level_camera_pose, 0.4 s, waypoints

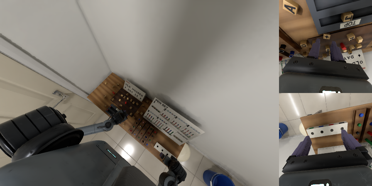R 207 831 -212, 0 100 0, -80 0 60, 94. L -135 909 140, 16 93 34, -53 -21 82, 34. Base. Head 37 69. Camera 970, 0 93 36, 100 0 0
R552708197500600500420500560094 L466727285516593534447479582034 B500500500 E500500

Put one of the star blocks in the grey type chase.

L466727285521591535447481583034
